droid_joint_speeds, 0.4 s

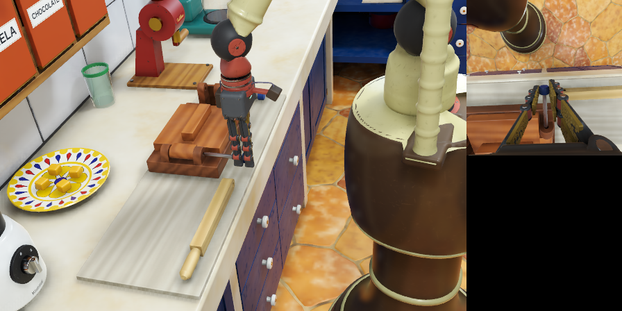R joints -44 -1 36 111 0 34 33, 338 303 74, 0 0 -100, -20 98 0, 22. Torso joints 255. Camera -206 1177 800, 45 -68 -58, -87 -48 -11

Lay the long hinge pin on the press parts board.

[-0.03, -0.04, 0.01, 0.05, 0.00, -0.02, 0.03, 1.00, 0.000]
